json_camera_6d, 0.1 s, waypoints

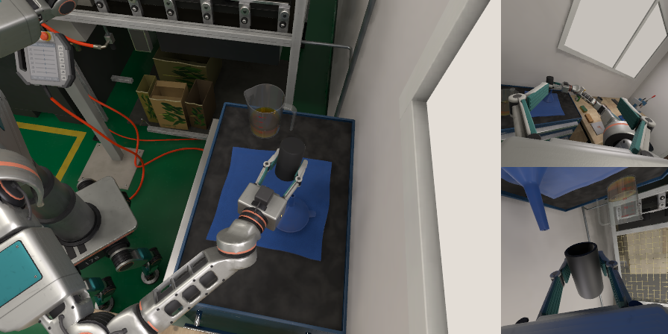R 99 -13 875, 49 -70 52, -87 -41 26, 58. L -437 -366 714, 72 63 -31, -67 48 -57, 144. Camera 949, -1 -52 -86
{"right": {"position": [0.099, -0.013, 0.875], "rotation": [-0.033, 0.586, 0.810, -0.872, -0.412, 0.263], "gripper": 0.058}, "left": {"position": [-0.437, -0.366, 0.714], "rotation": [0.209, -0.612, -0.763, -0.667, 0.482, -0.569], "gripper": 0.144}}

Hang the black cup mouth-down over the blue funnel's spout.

{"right": {"position": [0.112, 0.017, 0.871], "rotation": [-0.030, 0.587, 0.809, -0.874, -0.409, 0.264], "gripper": 0.048}, "left": {"position": [-0.437, -0.366, 0.714], "rotation": [0.209, -0.611, -0.763, -0.666, 0.483, -0.569], "gripper": 0.144}}
